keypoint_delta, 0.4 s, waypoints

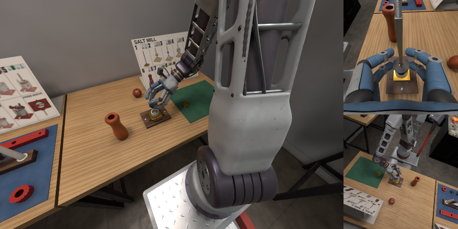R -94 366 398, -72 57 -39, -48 0 88, 22, tips 18 -21 145, 18 17 144, -18 26 146, -18 -25 146. Camera 483, 0 76 65, 100 0 0

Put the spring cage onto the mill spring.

R500511500498500504502500496t500500500i500500500m500492497r500508497
